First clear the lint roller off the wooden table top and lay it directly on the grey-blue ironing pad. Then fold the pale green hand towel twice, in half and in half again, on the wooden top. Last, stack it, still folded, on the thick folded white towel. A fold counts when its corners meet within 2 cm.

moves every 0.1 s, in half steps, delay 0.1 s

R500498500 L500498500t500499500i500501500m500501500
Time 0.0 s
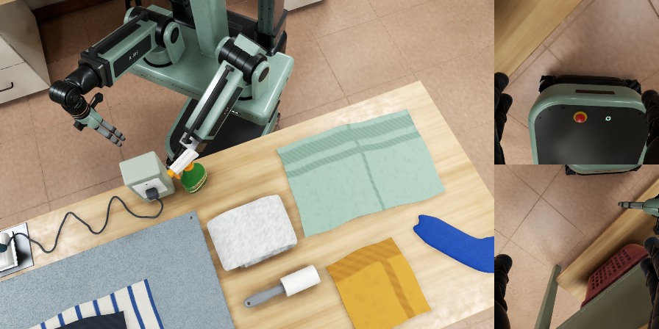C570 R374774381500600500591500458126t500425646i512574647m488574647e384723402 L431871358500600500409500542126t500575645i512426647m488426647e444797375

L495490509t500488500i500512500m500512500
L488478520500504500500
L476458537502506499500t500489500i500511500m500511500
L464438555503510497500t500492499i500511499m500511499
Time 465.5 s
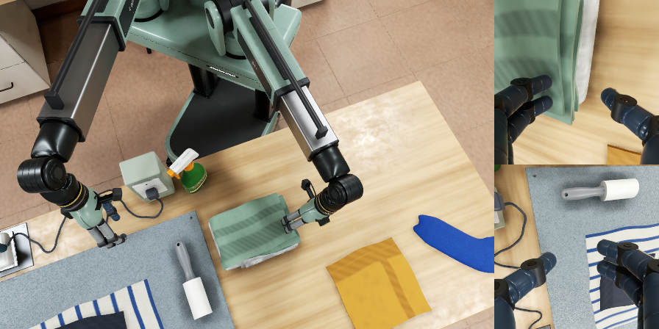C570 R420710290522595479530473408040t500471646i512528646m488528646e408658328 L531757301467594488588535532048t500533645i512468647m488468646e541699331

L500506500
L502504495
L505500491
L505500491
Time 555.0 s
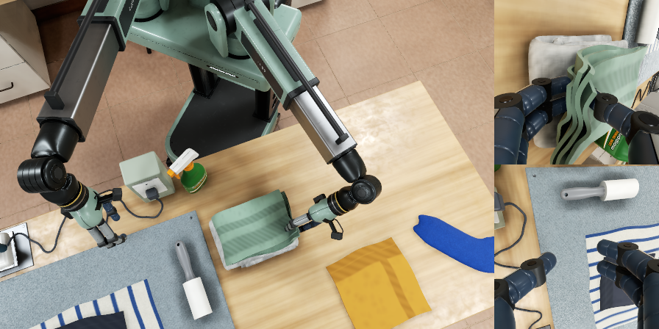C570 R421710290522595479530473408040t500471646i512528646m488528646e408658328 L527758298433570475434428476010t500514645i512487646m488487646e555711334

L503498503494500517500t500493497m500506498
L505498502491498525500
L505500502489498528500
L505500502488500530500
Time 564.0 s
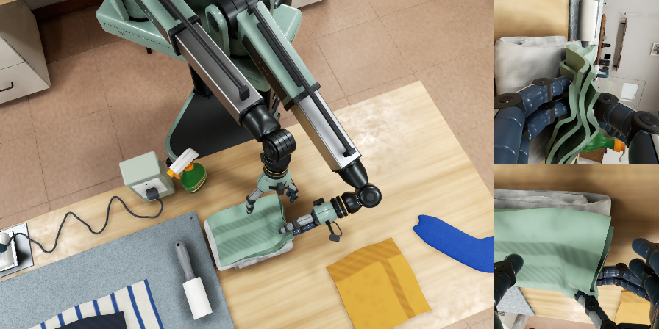C570 R512749314496595469593516534108t500437645i512562647m488562647e499691353 L522757296410526466476403491009t500515645i512488645m488490645e563733336

R424480444510500466500
R417490438509500462500
R423498442508500465500
R436504452507500469500
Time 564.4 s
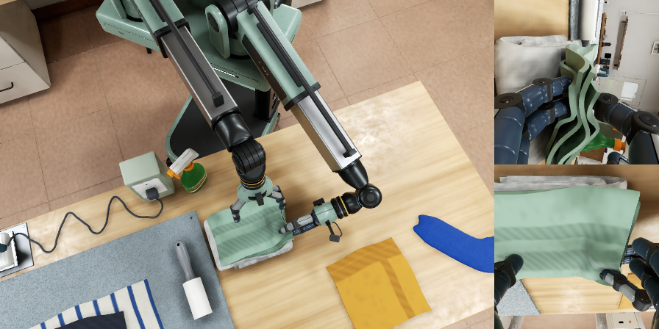C570 R502744306512596473594498534108t500437645i512562647m488562647e482687344 L522757296409526467476403491009t500515645i512488645m488490645e563733336

R454512464505500479500
R469518476504500488500
R483526485
R490532491
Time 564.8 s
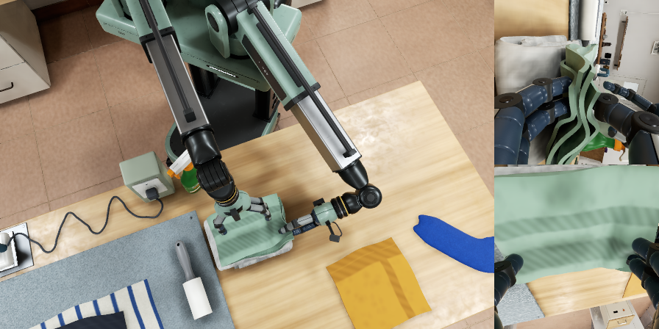C570 R494746299526594476593483534108t500437645i512562647m488562647e468689337 L522757296409526467476403491009t500515645i512488645m488490645e563733336

R493532492
R493528494
R494518496
hold
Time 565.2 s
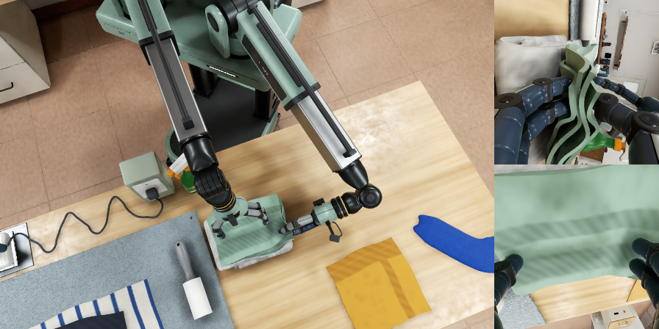C570 R492751298526594477592483534108t500437645i512562647m488562647e467694335 L522757296409526467476403491009t500515645i512488645m488490645e563733336

hold
hold
R498500501
R498502501
R498506501
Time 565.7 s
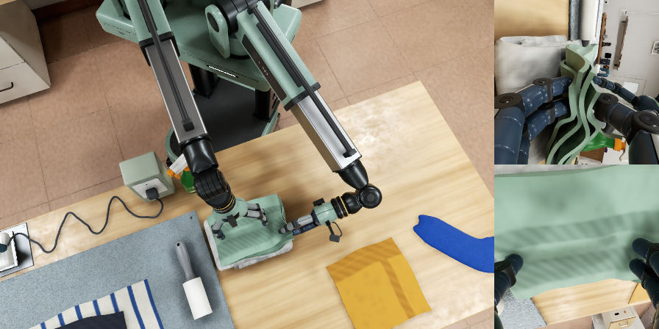C570 R492753297526594477592483534108t500437645i512562647m488562647e467695335 L522757296409526467476403491009t500515645i512488645m488490645e563733336

R498510501
R497510499
R497508499
hold
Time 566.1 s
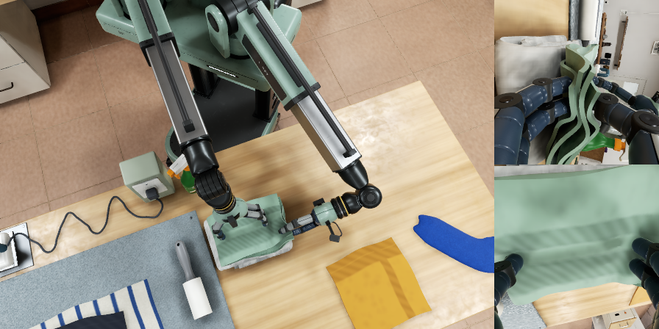C570 R492755297526594477592483534107t500437645i512562647m488562647e467697335 L522757296409526467476403491009t500515645i512488645m488490645e563733336

R496502500
R495500498
R492500497
R490500495
R488502496
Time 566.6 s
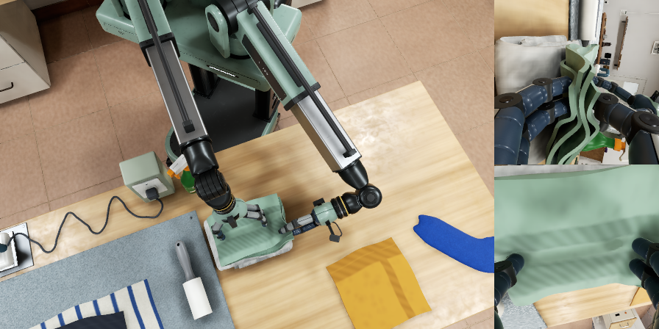C570 R492755297526594477592483534106t500438645i512562647m488562647e467697335 L522757296409526467476403491009t500515645i512488645m488490645e563733335

R486502497t500498500
R485502495t500497500
R485500495t500496500
R487500494t500495500
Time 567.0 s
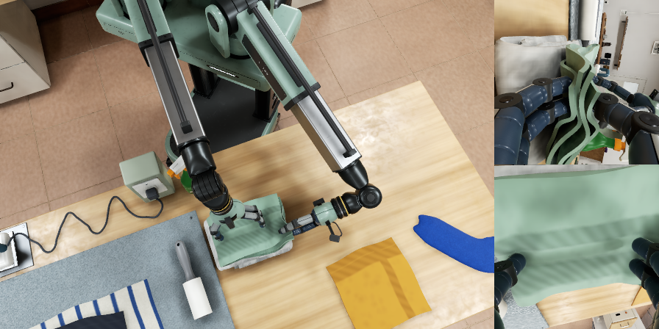C570 R490755297526594477592483534105t500439646i512562647m488562647e465697334 L522757296409526467476403491009t500515645i512488645m488490645e563733335

R488502496t500495499
R488502496t500495499
hold
R493500498t500496499
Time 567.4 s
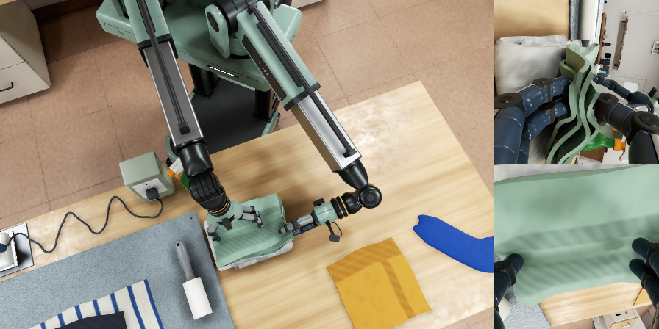C570 R489755296526594477592483534107t500437646i512562647m488562647e464697334 L522757296409526467476403491009t500515645i512488645m488490645e563733335

hold
hold
R496484500 L496498500500498500500
R496466500 L496494500
R493446498 L496492501
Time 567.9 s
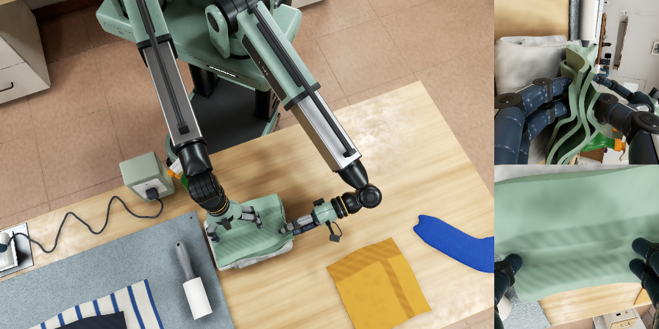C570 R488754296526594477592483534109t500436645i512562647m488562647e464697334 L522757296410526466475403491009t500515645i512488645m488490645e563733336

R491436499499498498500t500499500 L496490501
R481428501t500502500 L498492501
R468418502t500503501 L501494502
R451406502 L503498501
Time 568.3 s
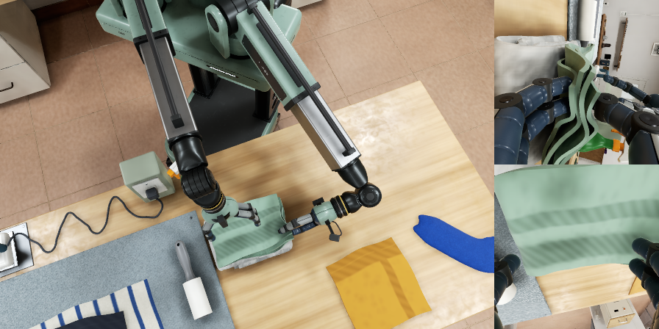C570 R486743296527594477592483535110t500435645i512562647m488562647e462689334 L522756296410526466476403491009t500515645i512488645m488489645e562732336

R436396502 L505498502
R425390501t500501500 L506498504
R416392501502502499500 L506498504
R407400498501506502500 L506498504
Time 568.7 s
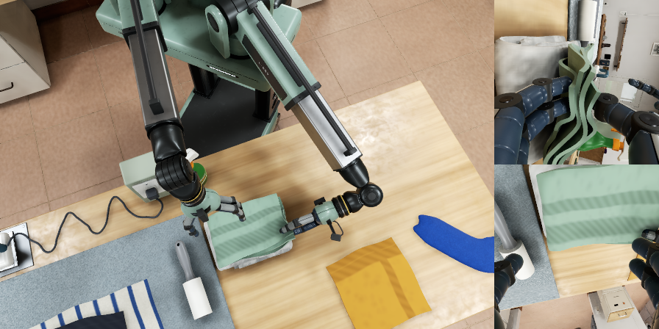C570 R476726296527593477592482535108t500437646i512562647m488562647e454675334 L523756296410526466476403491009t500515645i512488645m488489645e563732336

R395414496501514504500 L508498503
R384434494501524504500 L508496503
R377452493502532506500 L506496504
R370466491502538506500 L503496503
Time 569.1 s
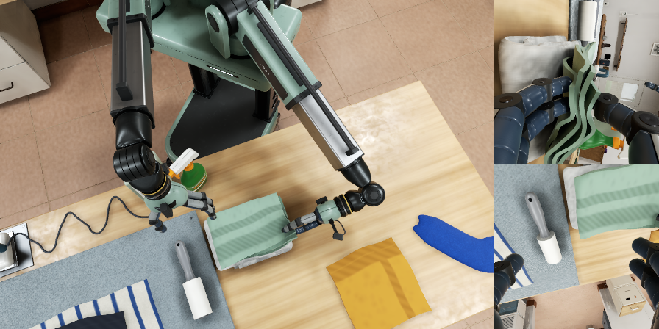C570 R458712295523594475595484526107t500437646i512562647m488562647e441661334 L524756296410526466476403491009t500515645i512488645m488489645e565732337

R366474488503540507500 L503498503
R373478488503538507500
R384480490503534507500
R409484493502526506500
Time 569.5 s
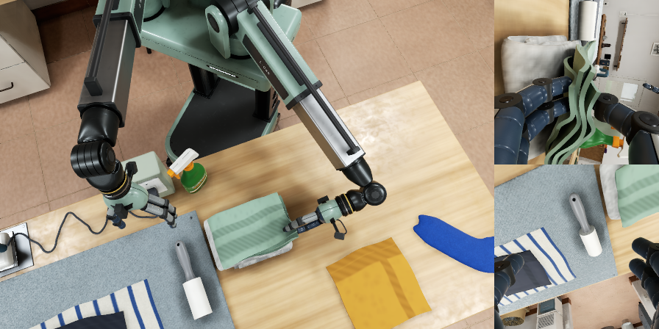C570 R436708293514595472599487504107t500437646i512562647m488562647e427657334 L525756297410526466476403491009t500515645i512488645m488489645e565732337

R431490495501520504500
R461494498
hold
R494498500
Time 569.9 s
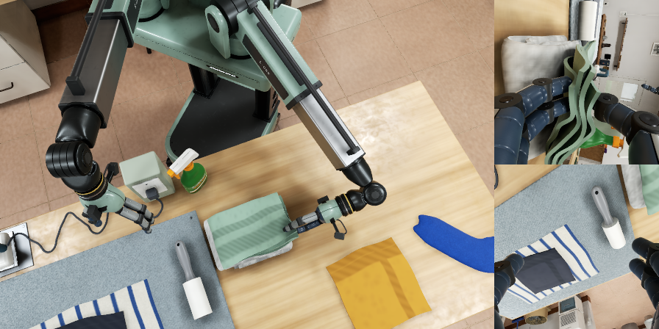C570 R425706292509596472599489493107t500437646i512562647m488562647e419655333 L525756297410526466476403491009t500515645i512488645m488489645e566732337

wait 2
L498494501t500493497i500503499m500503499
L498490501t500498499i500498501m500498501
L498490501t500504500i500493501m500492501
L498490501t500506500i500492501m500491501
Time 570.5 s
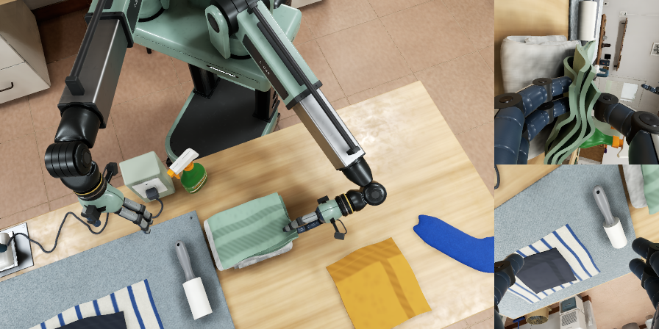C570 R425706292508596472599489493107t500437646i512562647m488562647e419655333 L525755297410526466476403491010t500515645i512488645m488488645e565732337

Lt500510500i500489501m500488501
L497492499i500493500m500492500
L499494498t500507500i500494500m500493500
L501494497t500505500i500495500m500495500
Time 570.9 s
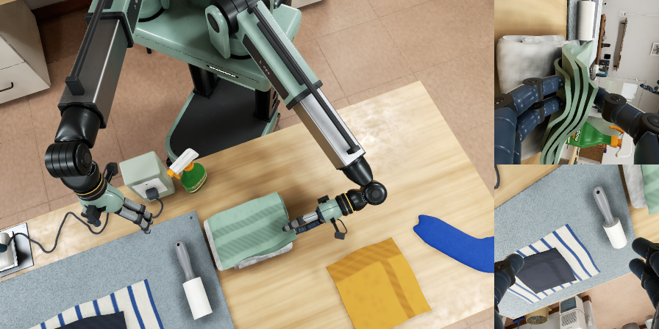C570 R425706292508596472599489493107t500437646i512562647m488562647e419655333 L525754297410526466476403491030t500524645i512477647m488477647e565731337

L507494497t500504500i500495500m500496500
L511494496t500505500i500494500m500495500
L517494493
L519494493t500505500i500495500m500495500
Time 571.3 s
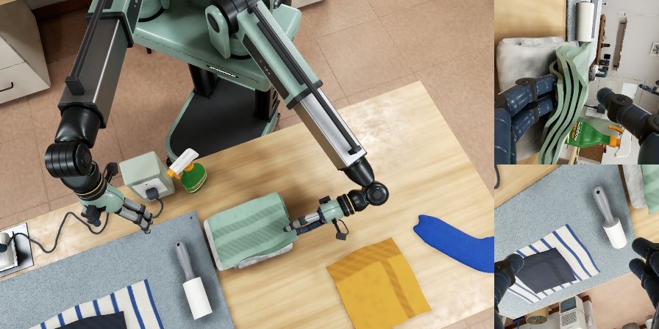C570 R425706292508596472599489493107t500437646i512562647m488562647e419655333 L526754296410526466476403491041t500530645i512472647m488472647e566730336

L522496491
L525496492t500505500i500495500m500495500
L525498492
L526498496
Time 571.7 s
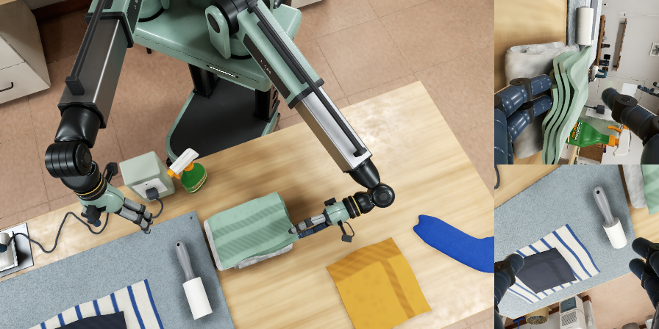C570 R425706292508596472599489493107t500437646i512562647m488562647e419655333 L530753295410526466476403491050t500534645i512467647m488467647e570730335

L528500500
L529498503
L531496507
L532492511
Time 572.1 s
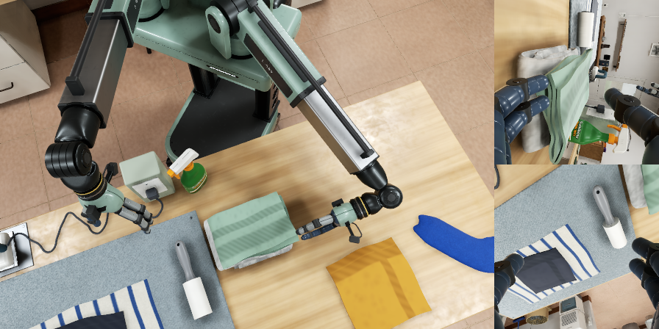C570 R425706292508596472599489493107t500437646i512562647m488562647e419655333 L535753294410526466476403491055t500537645i512464647m488465647e574731334

L527492513503500492500
L517492510507500484500
L511492511509500475500
L509490512512500470500
